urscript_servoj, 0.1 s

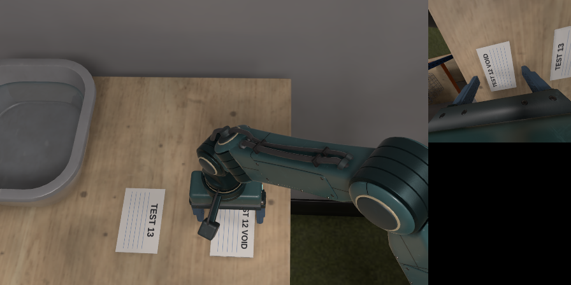R joints -8 29 106 0 45 53, 438 62 49, 0 0 -100, 71 71 0, 92. Camera 101 293 977, 43 -28 -86, -65 -75 -8
servoj([-0.1427, 0.4980, 1.8570, 0.0036, 0.7905, 0.9227])
rq_move(42)

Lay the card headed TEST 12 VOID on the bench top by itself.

servoj([-0.1346, 0.5266, 1.8710, 0.0035, 0.7488, 0.9149])
